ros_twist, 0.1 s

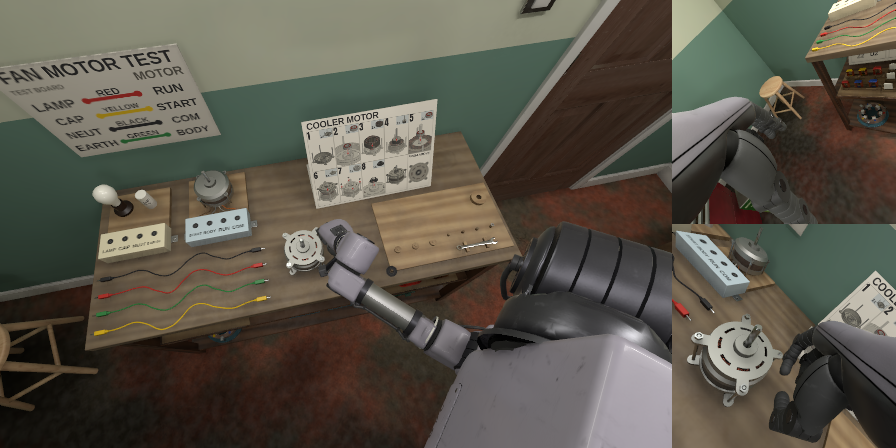R 374 -302 134, 0 1 -100, 87 -49 0, 9, tips 15 29 109, 22 64 110, 5 43 74, -11 40 66, -27 37 59. L 265 414 197, 0 0 -100, -99 -14 0, 96, tips 15 12 123, 26 -105 124, 5 -106 125, -16 -106 122, -40 -102 103. Base. Head -57 65. Camera 193 -51 953, 23 -35 -91, -84 -54 0

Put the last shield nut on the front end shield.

right_twist: {linear: {x: -0.164, y: -0.173, z: -0.021}, angular: {x: 0.00, y: 0.00, z: -0.82}}
right_gripper: {position: 0.009}
right_thumb: {thumb_x: 0.000, thumb_y: 0.000, thumb_z: 0.000}
right_index: {index_x: 0.000, index_y: 0.000, index_z: 0.000}
right_middle: {middle_x: 0.000, middle_y: 0.000, middle_z: 0.000}
right_ring: {ring_x: 0.000, ring_y: 0.000, ring_z: 0.000}
right_little: {little_x: 0.000, little_y: 0.000, little_z: 0.000}
left_twist: {linear: {x: 0.000, y: 0.000, z: 0.000}, angular: {x: 0.00, y: 0.00, z: 0.00}}
left_gripper: {position: 0.096}
left_thumb: {thumb_x: 0.000, thumb_y: 0.000, thumb_z: 0.000}
left_index: {index_x: 0.000, index_y: 0.000, index_z: 0.000}
left_middle: {middle_x: 0.000, middle_y: 0.000, middle_z: 0.000}
left_ring: {ring_x: 0.000, ring_y: 0.000, ring_z: 0.000}
left_little: {little_x: 0.000, little_y: 0.000, little_z: 0.000}
cmd_vel: {linear: {x: 0.000, y: 0.000}, angular: {z: 0.00}}
head: {pan: 0.00, tilt: 0.00}
